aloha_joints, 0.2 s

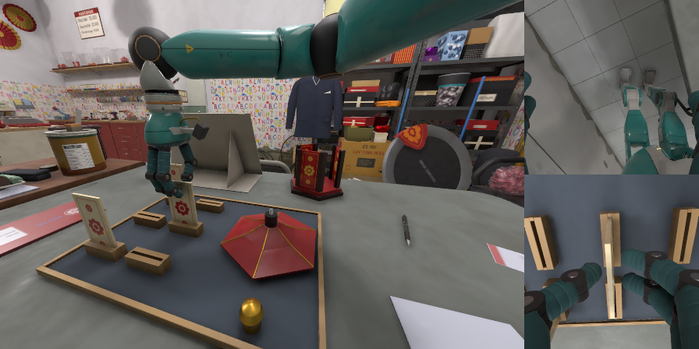R joints 90 58 -68 94 -94 87 118, 526 -186 123, 0 0 -100, -47 88 0, 16, tips 0 -17 146, 12 16 147, -12 16 147. L joints 109 80 -61 113 -69 102 -29, 426 236 332, 0 0 -100, 0 -100 0, 126, tips 0 75 145, 12 -74 147, -12 -74 147. Torso joints 434. Base. Head -46 20. Camera 168 -67 271, 66 -67 -34, -72 -70 0
[1.904, 1.394, -1.070, 1.964, -1.204, 1.788, -0.499, 1.00, 0.000, 0.075, 0.145, 0.012, -0.074, 0.147, -0.012, -0.074, 0.147, 1.570, 1.013, -1.184, 1.649, -1.646, 1.522, 2.061, 0.13, 0.000, -0.017, 0.146, 0.012, 0.016, 0.147, -0.012, 0.016, 0.147, 0.434, 0.000, 0.000, 0.000, -0.799, 0.347]

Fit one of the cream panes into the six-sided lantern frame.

[1.903, 1.394, -1.070, 1.964, -1.204, 1.788, -0.499, 1.00, 0.000, 0.075, 0.145, 0.012, -0.074, 0.147, -0.012, -0.074, 0.147, 1.571, 1.013, -1.184, 1.649, -1.646, 1.522, 2.062, 0.06, 0.000, -0.012, 0.146, 0.012, 0.011, 0.147, -0.012, 0.011, 0.147, 0.434, 0.000, 0.000, 0.000, -0.799, 0.348]
